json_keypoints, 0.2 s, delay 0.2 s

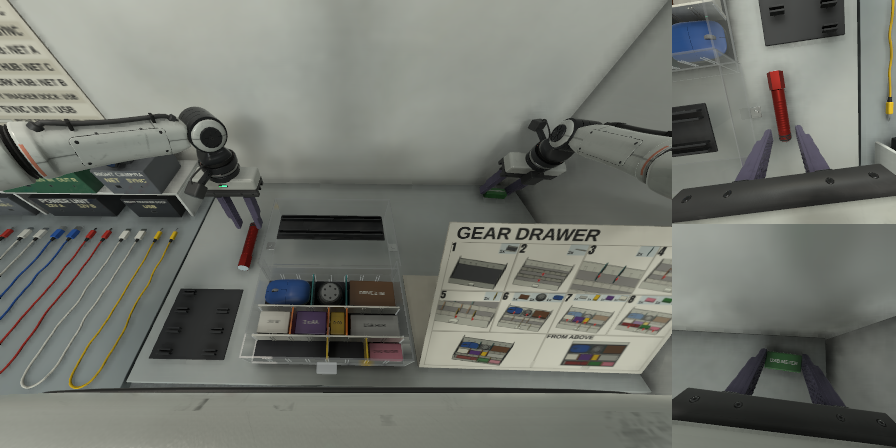R 670 -508 21, 36 -4 -93, -11 -99 0, 63. L 512 231 52, 0 0 -100, 0 100 0, 42. Base. Head 0 52. Camera 145 0 516, 62 0 -79, 0 -100 0
{"right": {"points": [627.3, -502.9, 132.8, 674.6, -466.5, 20.7, 665.7, -549.1, 20.8]}, "left": {"points": [512.5, 230.6, 171.9, 512.4, 261.7, 51.9, 512.3, 199.4, 51.9]}, "base": [0.0, 0.0, 0.000], "head": [0.001, 0.907]}

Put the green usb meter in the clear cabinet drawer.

{"right": {"points": [616.1, -497.9, 160.8, 663.2, -464.3, 48.7, 654.8, -541.2, 48.9]}, "head": [0.003, 0.906]}
